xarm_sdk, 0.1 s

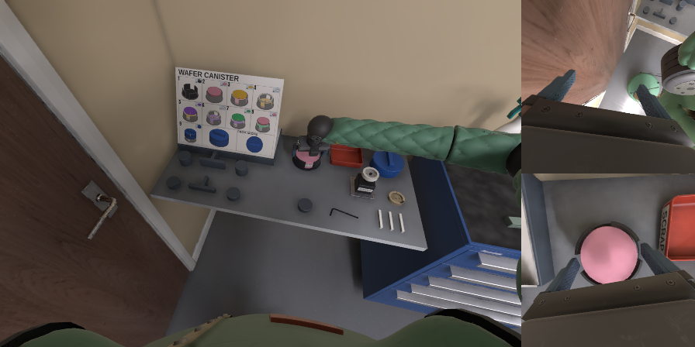R 782 -220 895, 34 0 -94, -2 -100 0, 110. L -9 453 1543, 47 19 -86, 0 -98 -22, 110. Base. Head -2 52. Camera 136 -5 1594, 62 -2 -79, -3 -100 0
right.set_servo_cartesian([781.8, -219.9, 894.8, -179.8, -20.1, -1.3])
right.set_gripper_position(850)
left.set_servo_cartesian([-8.8, 452.9, 1542.9, -165.9, -27.0, -6.7])
left.set_gripper_position(850)
base.move(0.0, 0.0, 0.0)
head.move(-1.7, 51.6)

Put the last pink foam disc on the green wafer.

right.set_servo_cartesian([781.9, -219.9, 896.0, -179.8, -20.2, -1.3])
left.set_servo_cartesian([-8.6, 452.9, 1542.9, -165.9, -27.0, -6.7])
